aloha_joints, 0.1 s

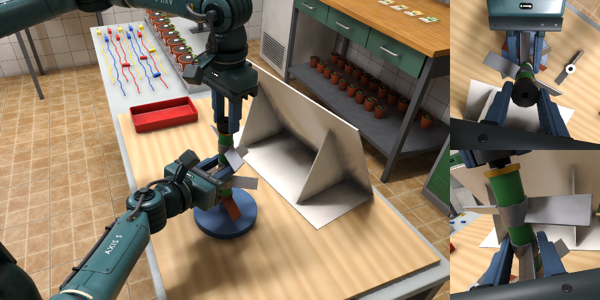R joints 64 5 -95 76 -27 -27 -81, 561 190 170, 67 72 -17, 73 -68 0, 33. L joints 103 31 -100 71 -79 90 -105, 565 195 275, 0 1 -100, -57 82 0, 34. Torso joints 504. Camera 525 -356 656, 5 77 -63, 100 -6 0
[1.796, 0.533, -1.750, 1.241, -1.372, 1.577, -1.839, 0.31, 1.115, 0.086, -1.662, 1.321, -0.479, -0.473, -1.411, 0.30, 0.504]

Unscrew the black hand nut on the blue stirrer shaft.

[1.811, 0.531, -1.773, 1.240, -1.348, 1.563, -1.389, 0.00, 1.117, 0.087, -1.663, 1.324, -0.475, -0.473, -1.412, 0.00, 0.503]
